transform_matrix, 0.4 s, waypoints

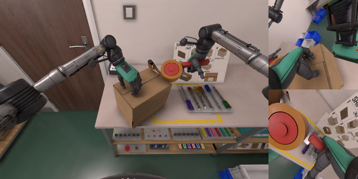R 553 -316 1045, -57 -11 -81, 82 1 -57, 52, tips 9 -28 115, 21 40 65, 6 38 66, -8 32 62, -19 32 89. L 465 28 1039, 7 -3 -100, 62 78 2, 44, tips 15 -17 124, 21 -77 125, 4 -76 125, -13 -77 121, -28 -79 109. Base. Head 0 45. Camera 90 0 1432, 69 0 -72, 0 -100 0
right matrix: -0.067 0.819 -0.571 0.553 0.994 0.008 -0.105 -0.316 -0.081 -0.574 -0.815 1.045; gripper: 0.052; thumb: 0.009 -0.028 0.115; index: 0.021 0.040 0.065; middle: 0.006 0.038 0.066; ring: -0.008 0.032 0.062; little: -0.019 0.032 0.089
left matrix: -0.781 0.621 0.066 0.465 0.621 0.783 -0.029 0.028 -0.070 0.018 -0.997 1.039; gripper: 0.044; thumb: 0.015 -0.017 0.124; index: 0.021 -0.077 0.125; middle: 0.004 -0.076 0.125; ring: -0.013 -0.077 0.121; little: -0.028 -0.079 0.109
base: 0.000 0.000 0.000
head: 0.000 0.786

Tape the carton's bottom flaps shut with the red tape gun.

right matrix: -0.203 0.910 -0.361 0.610 0.964 0.123 -0.234 -0.350 -0.169 -0.395 -0.903 1.049; gripper: 0.051; thumb: 0.007 -0.026 0.116; index: 0.019 0.044 0.062; middle: 0.005 0.039 0.065; ring: -0.008 0.034 0.059; little: -0.018 0.032 0.089
left matrix: -0.781 0.622 0.065 0.465 0.621 0.783 -0.029 0.028 -0.069 0.017 -0.997 1.036; thumb: 0.015 -0.018 0.124; index: 0.021 -0.078 0.126
